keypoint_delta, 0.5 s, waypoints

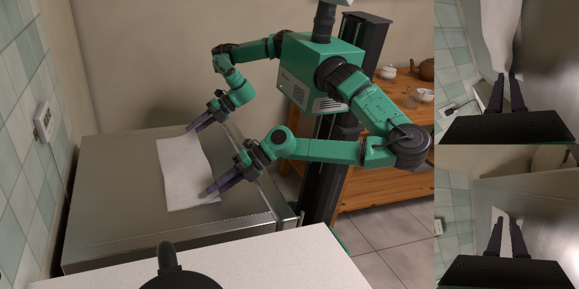R -78 568 947, -79 60 -17, 57 80 18, 15. L 2 570 628, -77 60 -21, 58 80 16, 11. Camera 598, 1 55 83, 100 -2 0

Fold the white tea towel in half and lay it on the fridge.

R507500502497496499503504501 L507499502504505500497496498
